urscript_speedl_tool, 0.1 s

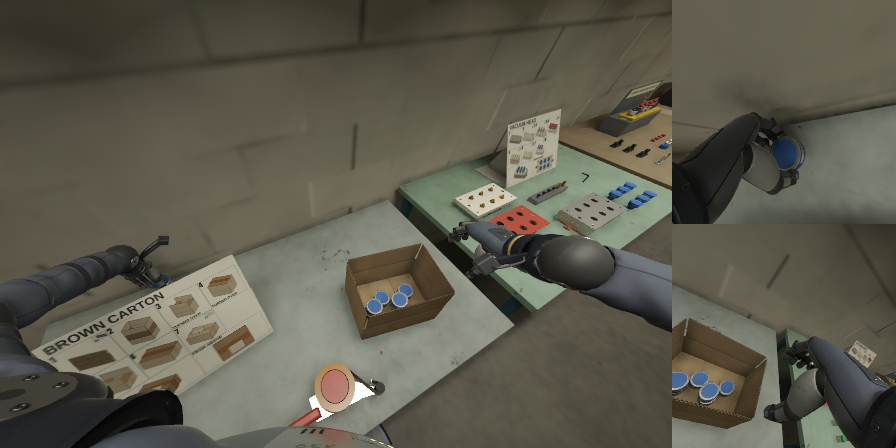R 294 437 308, -2 98 17, -11 -18 98, 76, tips 15 1 125, 21 92 125, 4 92 126, -13 93 122, -27 91 109. L -600 718 387, 20 97 -16, 76 -25 -59, 47, tips 15 -19 124, 22 -82 125, 4 -81 125, -13 -74 122, -28 -76 109. Base. Head 9 47. Camera 1572, 0 73 68, 100 0 0

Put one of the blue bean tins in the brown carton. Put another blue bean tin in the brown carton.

speedl(in_tool([0.000, 0.000, 0.000, 0.00, 0.00, 0.00]), a=5) # right
rq_move(53) # right
set_thumb([0.000, 0.000, 0.000]) # right
set_index([0.000, 0.000, 0.000]) # right
set_middle([0.000, 0.000, 0.000]) # right
set_ring([0.000, 0.000, 0.000]) # right
set_little([0.000, 0.000, 0.000]) # right
speedl(in_tool([0.010, 0.058, -0.222, 0.00, 0.00, 0.00]), a=5) # left
rq_move(169) # left
set_thumb([-0.001, 0.021, 0.000]) # left
set_index([0.006, -0.009, 0.000]) # left
set_middle([-0.005, -0.010, 0.002]) # left
set_ring([0.000, 0.000, 0.000]) # left
set_little([0.000, 0.000, 0.000]) # left
set_base([0.000, 0.000, 0.00])
set_head([0.00, 0.00])
